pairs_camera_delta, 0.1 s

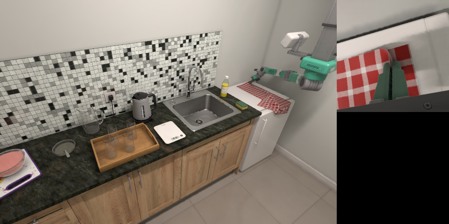R 992 -357 2213, -33 49 80, 86 -18 47, 2. Base. Camera 1837, -1 -82 -57

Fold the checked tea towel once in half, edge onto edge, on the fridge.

position x=-1 y=+0 z=+0 rotation rx=+0.1 ry=+0.0 rz=+0.0 grip=-2
